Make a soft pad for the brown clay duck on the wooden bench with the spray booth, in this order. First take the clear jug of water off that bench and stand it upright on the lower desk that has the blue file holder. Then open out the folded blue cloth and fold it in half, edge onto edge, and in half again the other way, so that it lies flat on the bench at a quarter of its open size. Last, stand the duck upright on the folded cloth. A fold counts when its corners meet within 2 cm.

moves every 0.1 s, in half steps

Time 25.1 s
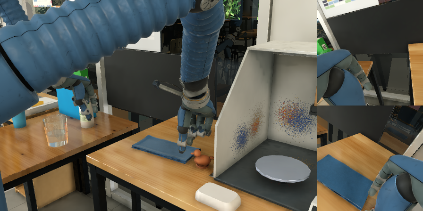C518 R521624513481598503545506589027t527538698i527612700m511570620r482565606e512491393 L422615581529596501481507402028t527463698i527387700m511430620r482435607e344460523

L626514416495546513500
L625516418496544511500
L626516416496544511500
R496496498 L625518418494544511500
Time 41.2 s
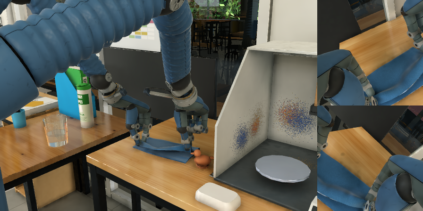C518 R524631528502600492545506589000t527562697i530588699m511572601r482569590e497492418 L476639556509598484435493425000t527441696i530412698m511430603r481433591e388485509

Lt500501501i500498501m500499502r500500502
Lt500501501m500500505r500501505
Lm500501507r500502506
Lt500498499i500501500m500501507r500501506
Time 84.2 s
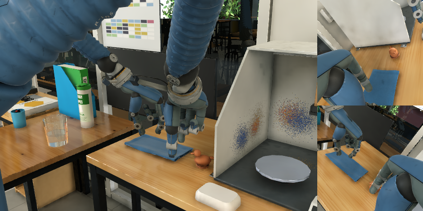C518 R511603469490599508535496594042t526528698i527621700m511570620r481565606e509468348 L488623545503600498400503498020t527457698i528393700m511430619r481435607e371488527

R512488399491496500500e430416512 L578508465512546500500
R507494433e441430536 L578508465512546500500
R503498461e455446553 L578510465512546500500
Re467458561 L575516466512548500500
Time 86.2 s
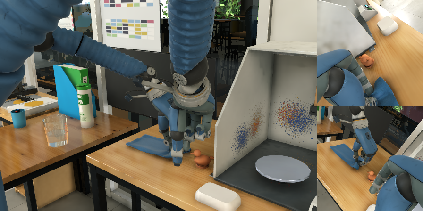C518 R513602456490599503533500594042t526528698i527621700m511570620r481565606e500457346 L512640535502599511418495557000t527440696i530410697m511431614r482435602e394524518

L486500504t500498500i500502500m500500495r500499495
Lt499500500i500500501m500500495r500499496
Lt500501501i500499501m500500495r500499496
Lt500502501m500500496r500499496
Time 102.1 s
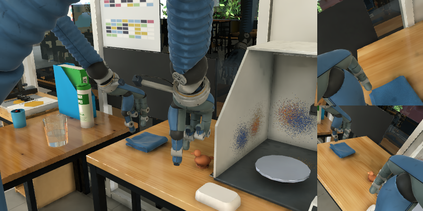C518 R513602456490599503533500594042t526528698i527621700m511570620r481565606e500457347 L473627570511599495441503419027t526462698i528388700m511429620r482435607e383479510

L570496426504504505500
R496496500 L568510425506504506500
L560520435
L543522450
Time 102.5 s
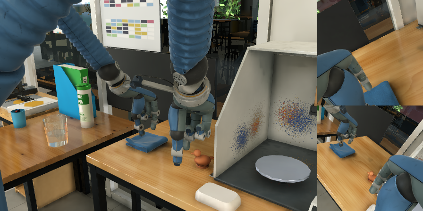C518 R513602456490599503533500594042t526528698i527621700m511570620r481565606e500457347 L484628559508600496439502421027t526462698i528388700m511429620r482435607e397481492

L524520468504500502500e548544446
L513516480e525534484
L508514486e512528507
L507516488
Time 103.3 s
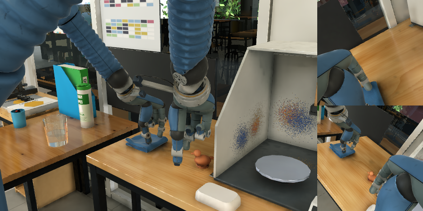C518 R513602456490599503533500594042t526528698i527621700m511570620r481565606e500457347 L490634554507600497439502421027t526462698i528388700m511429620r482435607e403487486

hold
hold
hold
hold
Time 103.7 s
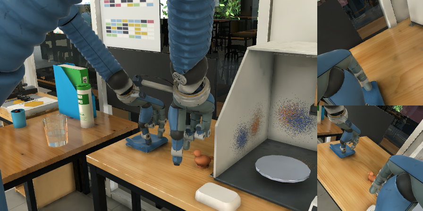C518 R513602456490599503533500594042t526528698i527621700m511570620r481565606e500457347 L490635554507600497439502421027t526462698i528388700m511429620r482435607e403488488

L491502495e500514512
L491502495e497512519
L495502493e494512524
L496502491e495514527
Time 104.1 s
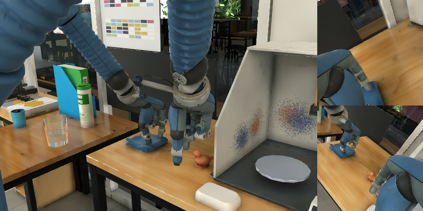C518 R513602456490599503533500594042t526528698i527621700m511570620r481565606e500457347 L491635554507600497439502421027t526462698i528388700m511429620r482435607e402488490

L499500490e495514527
L500500488e493514530
L501500489e490514531
L500498491e489514533
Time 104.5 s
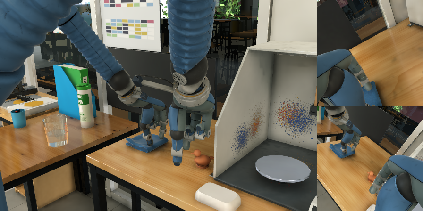C518 R513602456490599503533500594042t526528698i527621700m511570620r481565606e500457347 L492635553507600498439502421027t526462698i528388700m511429620r482435607e401488492

Le491516529
hold
hold
hold
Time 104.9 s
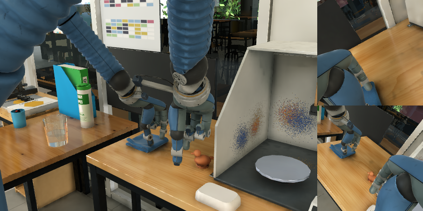C518 R513602456490599503533500594042t526528698i527621700m511570620r481565606e499457347 L492635552507600497439502421027t526462698i528388700m511429620r482435607e399488494

hold
L496500495e497516521
L497500494500504500500e493516530
L499500493500506500500e489518537
L498500495501506498500e485518540
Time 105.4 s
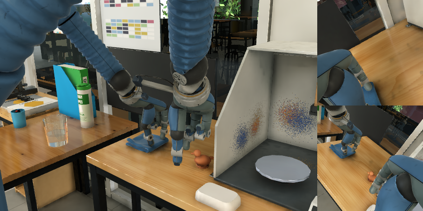C518 R513602456490599503533500594042t526528698i527621700m511570620r481565606e500457347 L493635552506600497438502422027t526462698i528388700m511429620r482435607e399488496

L498498495501506498500e485518540
L497494494e482516541
L496480495e476508544
L489466499e465498552
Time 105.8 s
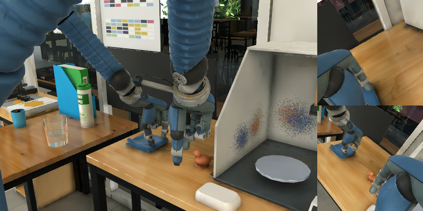C518 R513602456490599503533500594042t526528698i527621700m511570620r481565606e500457347 L494634551507600498436503424027t526462698i528388700m511429620r482435607e395488501

L471456507497502496500e448486563
L447454514495502493500e429474571
L421458523492504489500e406472590
L408462527492504486500
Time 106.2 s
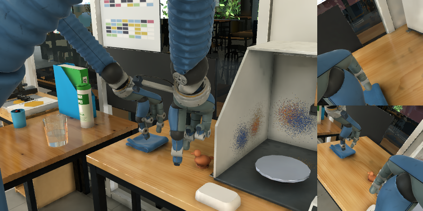C518 R513602456490599503533500594042t526528698i527621700m511570620r481565606e500457347 L487627554510599497435505424027t526462698i528388700m511429620r482435607e385483511

L408468527490504485500
L418476521491502488500
L443484512
hold
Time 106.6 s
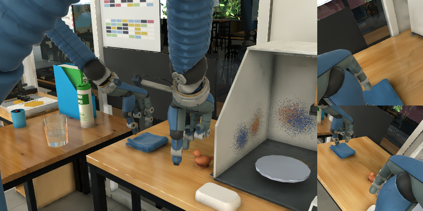C518 R513602456490599503533500594042t526528698i527621700m511570620r481565606e500457347 L476623557517598494434507425027t526462698i528388700m511430620r482435607e366481527

hold
hold
L494500499497500501500
L493498501
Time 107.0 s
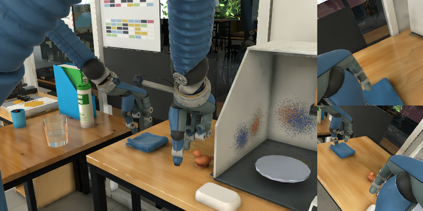C518 R513602456490599503533500594042t526528698i527621700m511570620r481565606e500457347 L476623557517598493434506425027t526462698i528388700m511429620r482435607e365480527

hold
L492498502500500500500
L486504508505500498500
L481512517512500495500
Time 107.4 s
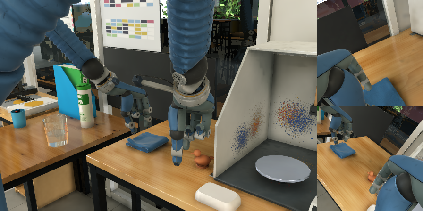C518 R513602456490599503533500594042t526528698i527621700m511570620r481565606e500457347 L475623558517598493434506425027t526462698i528388700m511429620r482435607e364481528

L470524529518500492500
L466530536520500488500
L468536530517500489500
L474536518
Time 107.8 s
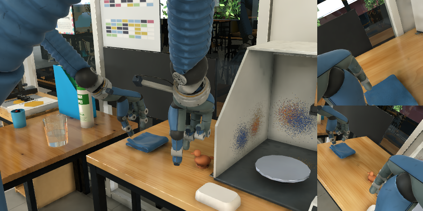C518 R513602456490599503533500594042t526528698i527621700m511570620r481565606e500457347 L471628563521598504435517426027t526462698i528388700m511429620r482435607e357489537

L482532504
L488528498
L490520497501500498500
L490514497
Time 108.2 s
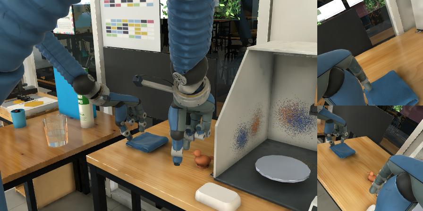C518 R513602456490599503533500594042t526528698i527621700m511570620r481565606e500457347 L469633563523597505435519426027t526462698i528388700m511429620r482435607e355494540

hold
hold
L496492500
L496484498e503500499
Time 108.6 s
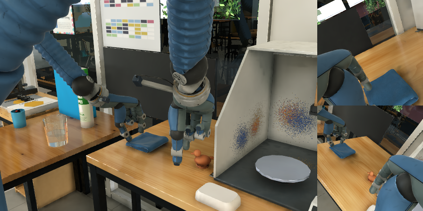C518 R513602456490599503533500594042t526528698i527621700m511570620r481565606e500457347 L469633563523597505435519426027t526462698i528388700m511430620r482435607e354495541

L496470500
L493460501
L477450508496504503500
L457446516491510504500
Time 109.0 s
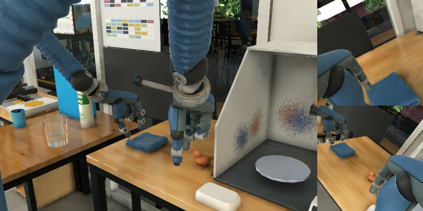C518 R513602456490599503533500594042t526528698i527621700m511570620r481565606e500457347 L468628563523597505434519427027t526462698i528388700m511429620r482435607e352492540

L433442527487516507500
L415440535484520509500
L416446536484520509500
L429454530485516508500
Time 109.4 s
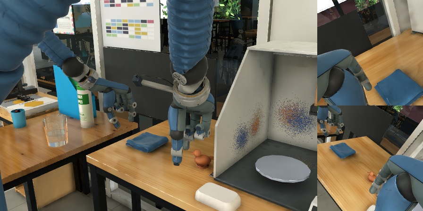C518 R513602456490599503533500594042t526528698i527621700m511570620r481565606e500457347 L456620568519598495427511433027t526462698i528388700m511430620r482435607e342481539

L454470518
L473482508
L487492502499502502500
hold
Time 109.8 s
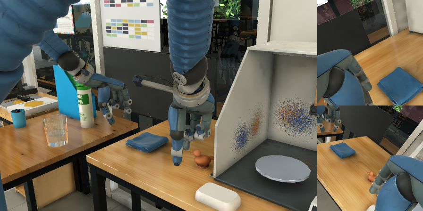C518 R513602456490599503533500594042t526528698i527621700m511570620r481565606e500457347 L452617569517598491424507435027t526462698i528388700m511430620r482435607e338476538

hold
hold
R500498509501498498500 L485494503501498503500
R505502523500498496500 L472488505
R513506548499494493500 L450480509500494504500
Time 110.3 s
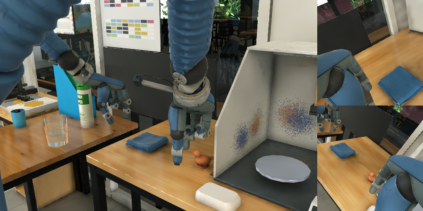C518 R513602457491599503533500595042t526528698i527621700m511570620r481565606e501458348 L451616570516598492425507435027t526462698i528388700m511429620r482435607e338475537

R521510571497492489500 L429474514500492504500
R530514596496490486500 L401466519499490506500
R536518618496488482500 L382458524500488509500
R541524629497488480500 L369454527499488511500
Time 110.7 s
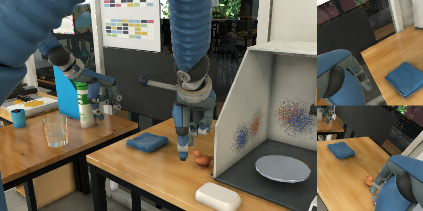C518 R518605470496600500528501596042t526528698i527621700m511570620r481565606e498457365 L438612572515599493428506431027t526462698i528388700m511429620r482435607e330469534

R544532633498486478500 L368452526498488512500
R545540631498486478500 L378456523498488512500
R545548627498486478500 L396462519499490511500
R541550613500488479500 L423472512498492508500
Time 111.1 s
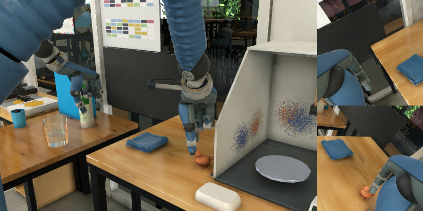C518 R525611490505600497521502598042t526528698i527621700m511570620r481565606e492461392 L420605576511599493432503427027t526462698i528388700m511430620r482435607e321458528

R536548597502488480500 L445480509498494508500
R528538574502492483500 L467488502
R523526554502494488500
R515514531
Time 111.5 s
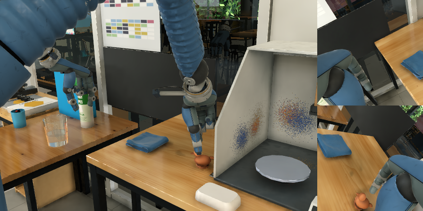C518 R531618503513599496515502599042t526528698i527621700m511570620r481565606e490469407 L413603578509599493434501425027t526462698i528388700m511429620r482435607e320454524

L496496498
hold
R503496499504500497500
hold
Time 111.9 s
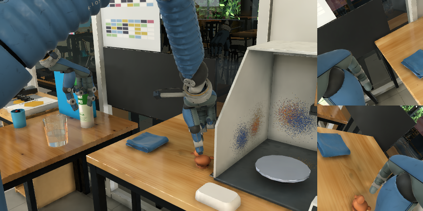C518 R532619505515599497515501599042t526528698i527621700m511570620r481565606e492471407 L412603578508599493434500425027t526462698i528388700m511430620r482435607e321453523

R500498496
hold
hold
hold
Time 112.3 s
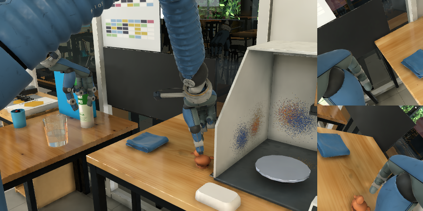C518 R532619506516599497515500599042t526528698i527621700m511570620r481565606e494472405 L412603578508599493434500425027t526462698i528388700m511429620r482435607e322453523

L500496496
L503494495
hold
hold
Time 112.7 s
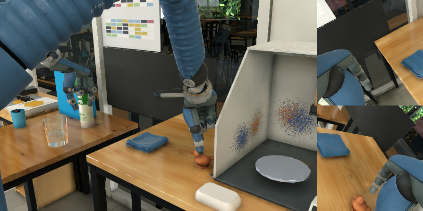C518 R532619506516599497515500599042t526528698i527621700m511570620r481565606e494472404 L413603577508599493434500425027t526462698i528388700m511429620r482435607e322453523

hold
hold
R501508498
R503518504
R508536511
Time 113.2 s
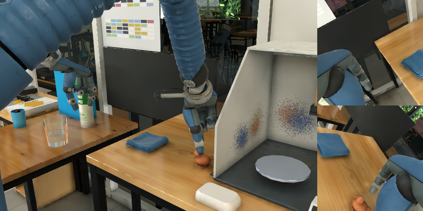C518 R532620506516599497515500599042t526528698i527621700m511570620r481565606e494472405 L413603577508599493434500425027t526462698i528388700m511430620r482435607e322453523

R512550516t500505500i500495500
R514558517t500507499i500495499m500500499
R512558516t500504500m499500500
R507556508i500499500e537570511
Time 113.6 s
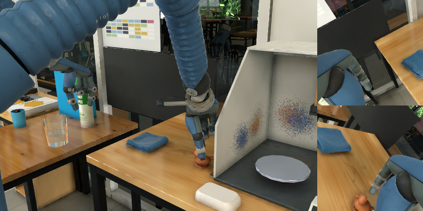C518 R534628509515599497515501599034t527533698i527617699m511570619r481565606e497480409 L413603578508599493434500425027t526462698i528388700m511429620r482435607e322453523

R503550504m500500501 L500496496
R501542498
R501530498
hold
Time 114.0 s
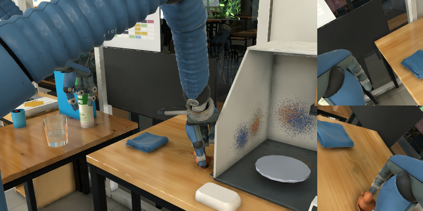C518 R534636510516599497515501599035t526533698i527617700m511570620r481565606e502487408 L413603577508599493434500425027t526462698i528388700m511429620r482435607e322453523

R500508496
hold
hold
hold
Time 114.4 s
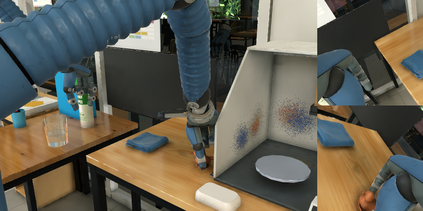C518 R535637510516599497515500599035t526533698i527617700m511570620r481565606e504490406 L413603577508599493434500425027t526462698i528388700m511429620r482435607e322453523

hold
hold
R499500493
hold
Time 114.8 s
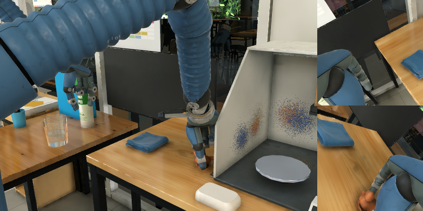C518 R535637510516599497515500599035t526533698i527617700m511570620r481565606e505490406 L413603577508599493434500425027t526462698i528388700m511429620r482435607e322453523

hold
hold
Rt500506500i500495500
Rt500507500i500494500
